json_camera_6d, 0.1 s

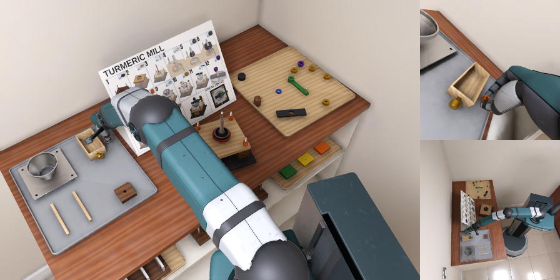R -342 -8 1263, 1 62 79, -59 -63 50, 2, tips 15 34 124, 16 60 125, 7 44 64. Base. Camera 1029, -1 -62 -78
{"arm": {"position": [-0.342, -0.008, 1.263], "rotation": [-0.807, 0.468, -0.360, -0.590, -0.631, 0.504], "gripper": 0.002, "thumb": [0.015, 0.034, 0.124], "index": [0.016, 0.060, 0.125], "middle": [0.007, 0.044, 0.064]}, "base": [0.000, 0.000, 0.000]}

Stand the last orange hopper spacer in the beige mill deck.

{"arm": {"position": [-0.340, -0.025, 1.236], "rotation": [-0.807, 0.468, -0.360, -0.590, -0.630, 0.505], "gripper": 0.000, "thumb": [0.016, 0.042, 0.122], "index": [0.017, 0.052, 0.123], "middle": [0.007, 0.045, 0.062]}, "base": [0.000, 0.000, 0.000]}
